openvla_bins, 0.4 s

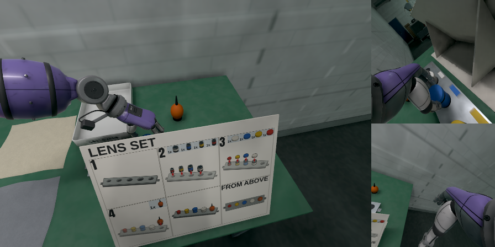R 324 -131 169, 0 64 77, 21 -75 63, 96, tips 15 -12 123, 21 106 124, 4 106 125, -13 107 122. L -126 51 553, 0 64 77, -100 4 -3, 40, tips 14 -19 124, 24 -74 125, 6 -73 125, -10 -44 56. Base. Head 12 50. Camera 539, 0 -64 -77

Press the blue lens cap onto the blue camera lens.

128 128 128 128 128 128 255 128 128 128 128 128 128 128 128 128 128 128 128 128 131 131 128 128 128 66 128 128 128 128 128 128 128 128 128 128 128 128 128 128 128 128 128
